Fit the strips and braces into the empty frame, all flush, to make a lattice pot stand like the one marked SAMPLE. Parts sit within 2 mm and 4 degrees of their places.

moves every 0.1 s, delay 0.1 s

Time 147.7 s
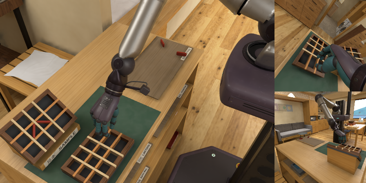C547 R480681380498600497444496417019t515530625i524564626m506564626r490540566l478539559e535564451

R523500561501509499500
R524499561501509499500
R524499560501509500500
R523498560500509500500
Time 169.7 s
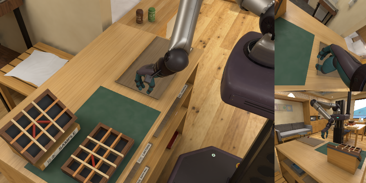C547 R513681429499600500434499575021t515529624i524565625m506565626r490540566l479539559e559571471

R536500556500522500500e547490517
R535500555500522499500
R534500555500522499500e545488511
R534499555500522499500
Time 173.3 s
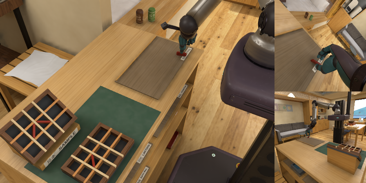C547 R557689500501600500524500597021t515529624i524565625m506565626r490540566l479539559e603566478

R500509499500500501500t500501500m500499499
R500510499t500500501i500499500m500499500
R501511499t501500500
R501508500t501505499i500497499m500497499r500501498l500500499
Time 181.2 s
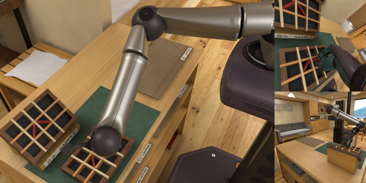C547 R472688362500600500474500597004t516537625i524556626m507556626r490542559l479540554e511598409

hold
hold
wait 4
R502499502
hold
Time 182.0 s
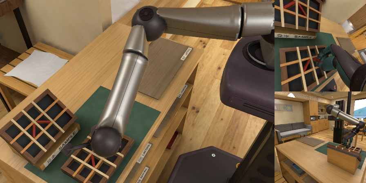C547 R472688362500600500473500596004t516537625i524556626m507556626r490542559l479540554e511598409

hold
hold
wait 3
R501499501500501500500
hold
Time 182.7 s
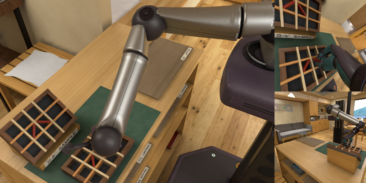C547 R472688362500600500473500596004t516537625i524556626m507556626r490542559l479540554e511598410

R501500501
R501500501
hold
R501499501
hold
R501499501
hold
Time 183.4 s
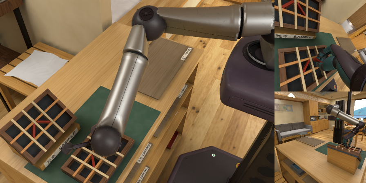C547 R472688363501600500474500597004t516537625i524556626m507556626r490542559l479540554e511598410

Rt502507498
hold
hold
hold
R500499500
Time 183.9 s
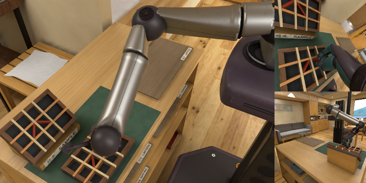C547 R472688363501600500474500597004t516537625i524556626m507556626r490542559l479540554e511598410

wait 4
R501500501
hold
R501501501
R502501501
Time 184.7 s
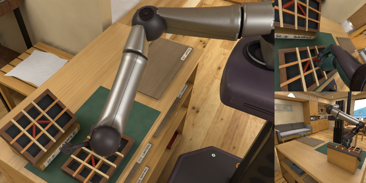C547 R471688363501600500474500597004t516537625i524556626m507556626r490542559l479540554e511598410

R502502501
R501502500
R501502500
R501502500
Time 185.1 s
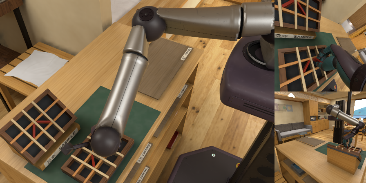C547 R471689363501600500474500597004t516537625i524556626m507556626r490542559l479540554e511599409

hold
hold
hold
R501499500
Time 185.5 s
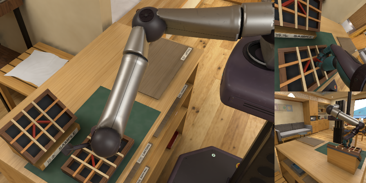C547 R471690363501600500474500597004t516537625i524556626m507556626r490542559l479540554e511599409

hold
hold
hold
hold
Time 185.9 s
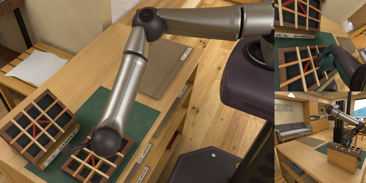C547 R471690363501600500474500597004t516537625i524556626m507556626r490542559l479540554e511599409

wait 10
R502500500
hold
R502501500
Rt500507498i499497499
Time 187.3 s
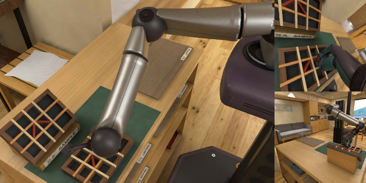C547 R472690363501600500474500597004t516537625i524556626m507556626r490542559l479540554e511599409

R501501500
hold
hold
hold
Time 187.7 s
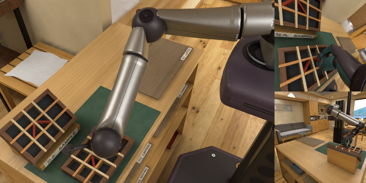C547 R472690363501600500474500597004t516537625i524556626m507556626r490542559l479540554e511599409

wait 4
Rt500505499i500498499m499498499
Rt500501500i500499500m500499500
Rt500498500i500502500m500502500
Rt500498500i500503500m500503500
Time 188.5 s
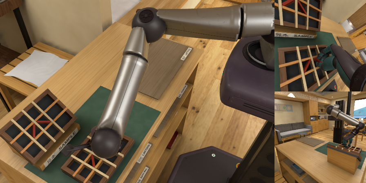C547 R472690362501600500474500597005t516536625i524557626m507556626r490542559l479540554e511599409

hold
Rm500502500
Rt500497499i500504500m501504500
Rm501505500
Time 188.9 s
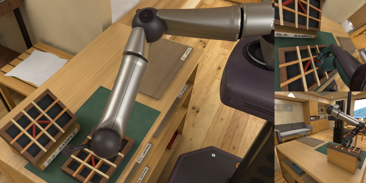C547 R472690362501600500474500597009t516535625i524559626m506558625r490542559l479540554e511599409

R501499501t500497500i500505501
Ri500504501m500504501
R501499501t500498500i500506500m500505501r500500502l500500502
R501499501m499505501r500500503l500499504
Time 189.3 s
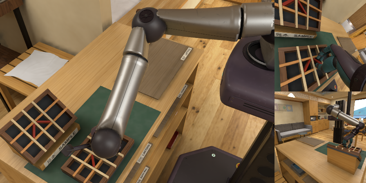C547 R472690362501600500474500597015t516531625i523561625m507562625r490542559l479540554e511599409

Ri500506500m499506501r500500504
R501498501i500505501l501499503
R501497501r500500502l500500502
Rt499500500r500500502l500500502
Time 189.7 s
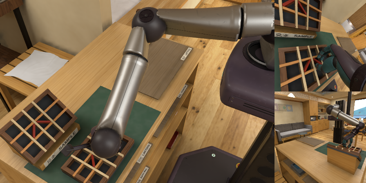C547 R471690363501600500474500597021t516530624i523566625m506566625r490541563l479539558e511599409

R502497500i501499500m500500501l500500501
Ri500497500m500497500
Rm500496499r500499501
Ri500498500
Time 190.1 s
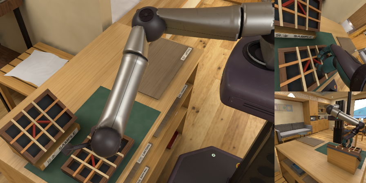C547 R472689363501600500474500597021t515530624i524566626m506566626r490541565l478539559e511598409

hold
Ri500499500r500500501
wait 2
R501496501
R501492501
R502485502
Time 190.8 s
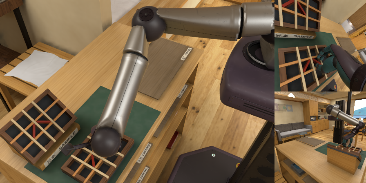C547 R472688363501600500474500597019t515530624i523564626m506564625r490541566l478539559e511598410

R504479505t500499500i500501500m500501500
R510472512
R517467520t500494500i500506500m500506500
R523463530
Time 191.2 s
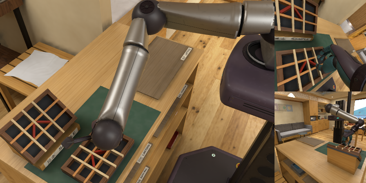C547 R474680366500600500474500597022t515528624i523565626m506566625r490541566l478539559e512592415

R528462539t500495500i500505500
R530465545t500490500i500510500m500510500
R532468549t500495500i500505500m500505500
R534474552t500485500i500514500m500515500
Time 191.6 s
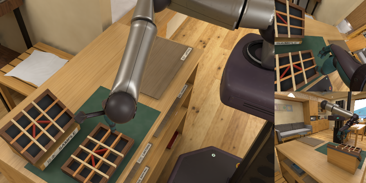C547 R483669379500600500474500597041t515519624i524575626m506575625r490541566l478539559e517582430

R535480554t500496500i500503500m500503500
R536487556t501486500i500513500m500513500
R537493556t501496500i500503500m500503500e537482548
R538497556t500485500i500515500m500515500
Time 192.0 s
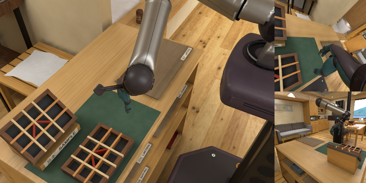C547 R495663397500600500474500596064t515507625i524586626m506586625r490541566l478539559e528574446

R540499555t500494500i500505500m500505500
R539499555t500485499i500514499m500515500e548484542
R538499555t500493499i500507499m500508499
R537499554t500489498i500511498m500512499
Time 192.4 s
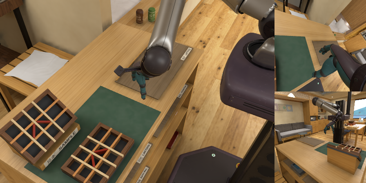C547 R508663415500600500474500597091t515494624i524599626m506600626r490541566l478539559e544568461

R537499553e557481532
R536500549
R533500545
R529500539i500501500e549484516
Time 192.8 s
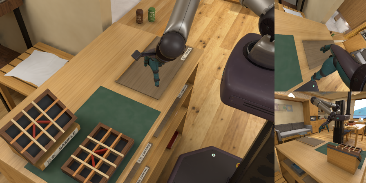C547 R519663432500600500474500597096t515488623i524605624m506606625r490541566l478539559e562562470

R525499534
R521499528
R517499523
R512500517
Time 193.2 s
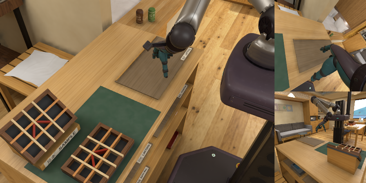C547 R527663442501600500474500597096t515488623i524606624m506606625r490541566l478539559e576557473

R508500512
hold
R503499502
hold
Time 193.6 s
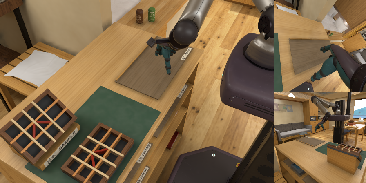C547 R529663445501600500474500597096t515488623i524606624m506606625r490541566l478539559e579555473

hold
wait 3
R501500499e501504502
hold
hold
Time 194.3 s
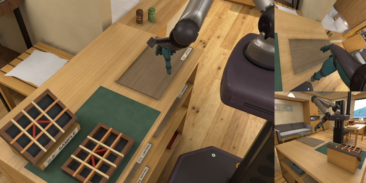C547 R529663445501600500474500597096t515488623i524606624m506606625r490541566l478539559e580556473

hold
hold
hold
hold
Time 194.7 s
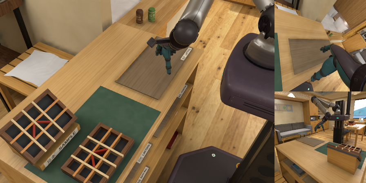C547 R529663445501600500474500597096t515488623i524606624m506606625r490541566l478539559e580556473

hold
hold
hold
hold
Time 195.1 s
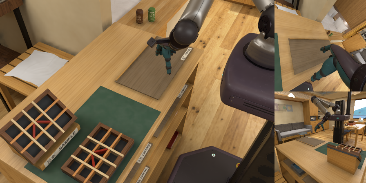C547 R529663445501600500474500597096t515488623i524606624m506606625r490541566l478539559e580556473

done
